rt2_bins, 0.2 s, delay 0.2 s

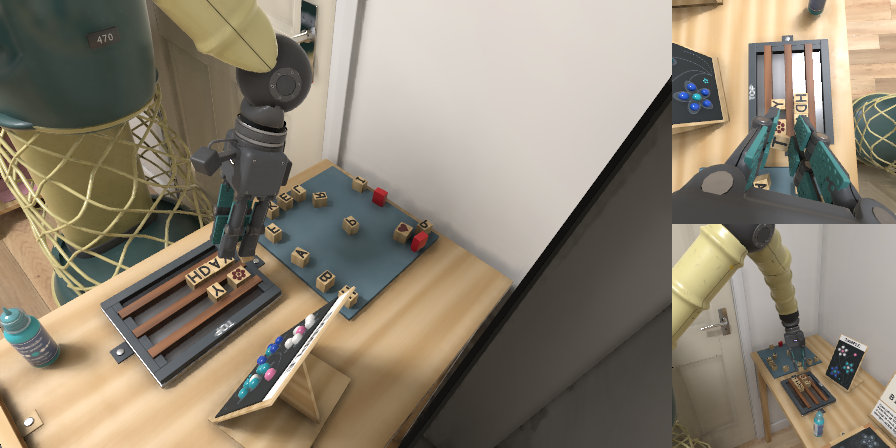R 687 -133 98, 0 -36 -93, -91 38 -15, 23. Camera 1002 -379 536, -37 60 -71, 79 61 10

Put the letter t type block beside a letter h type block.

0 118 108 122 127 125 147 221
